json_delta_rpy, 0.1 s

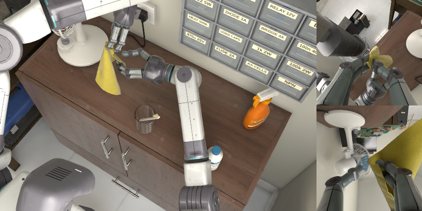R 644 248 994, -18 98 -7, -98 -18 0, 27, tips 0 -23 146, 12 22 147, -12 20 147. L 587 230 1145, -46 12 -88, 72 64 -29, 0, tips 0 8 146, 12 -2 148, -12 -5 147. Camera 118 -215 1950, 41 25 -88, 53 -85 1

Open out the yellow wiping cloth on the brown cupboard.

{"right": {"position": {"x": -1.5, "y": -0.1, "z": 0.1}, "grip": 0.14, "thumb": {"thumb_x": 0.0, "thumb_y": 1.6, "thumb_z": 0.0}, "index": {"index_x": 0.0, "index_y": -1.5, "index_z": 0.0}, "middle": {"middle_x": 0.0, "middle_y": -1.8, "middle_z": 0.0}}}
